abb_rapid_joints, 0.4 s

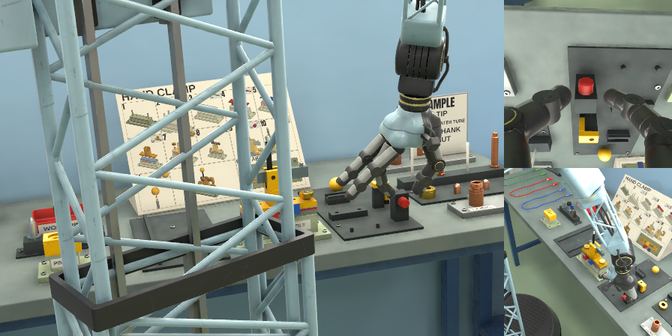R joints 108 76 25 95 -49 16 -121, 128 -645 80, 21 -4 -98, 40 92 5, 36, tips 0 -31 176, 30 124 157, 0 29 178, -30 122 159. Torso joints 899. Camera -952 478 585, 79 -55 -28, -59 -81 -7
MoveAbsJ [108.4,75.6,24.6,95.3,-48.5,15.7,-120.7], vmax, fine, tool0;
g_MoveTo 36.5;
Set_thumb [0.0,-31.2,175.5];
Set_index [30.3,124.1,157.2];
Set_middle [0.0,28.6,178.1];
Set_ring [-30.3,122.4,159.1];
Set_torso [898.6];

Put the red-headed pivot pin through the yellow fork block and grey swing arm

MoveAbsJ [107.2,78.2,22.7,92.8,-45.0,14.3,-125.2], vmax, fine, tool0;
Set_thumb [0.0,-30.9,175.6];
Set_index [30.3,125.0,157.5];
Set_middle [0.0,28.2,178.0];
Set_ring [-30.3,125.1,156.3];
